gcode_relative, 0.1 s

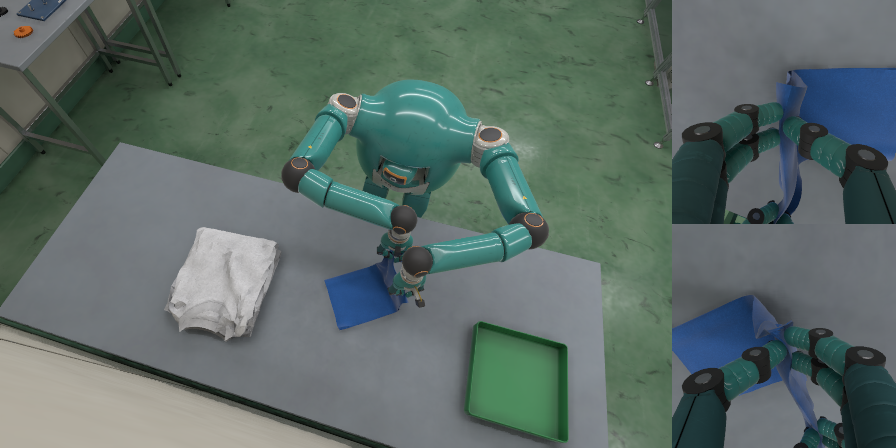R 437 37 150, -1 2 -100, -24 97 2, 0, tips 0 -7 143, 12 8 145, -12 11 146. L 537 95 147, -1 3 -100, 51 -86 -3, 0, tips 0 8 143, 12 -9 146, -12 -9 145. Base. Camera 930 -6 1218, -45 -13 -88, -29 96 1

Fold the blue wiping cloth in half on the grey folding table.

T1 G91 G1 X-3.8 Y5.5 Z-6.1 A0.5 B0.1 C0.5 S0.3
T2 G91 G1 X-3.1 Y4.6 Z-5.6
